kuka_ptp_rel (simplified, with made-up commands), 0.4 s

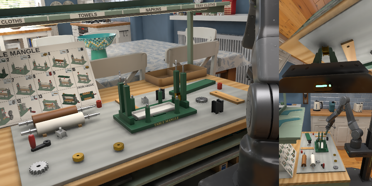R joints 44 37 97 13 28 -30, 393 -380 819, 30 -14 -94, 43 90 0, 23. Torso joints 376. Base. Camera -240 480 1184, 84 -44 -32, -49 -87 -7

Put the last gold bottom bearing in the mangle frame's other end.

PTP_REL {A1 -0.12, A2 -1.16, A3 -0.22, A4 -0.63, A5 1.41, A6 0.84}
GRIP(14.4)
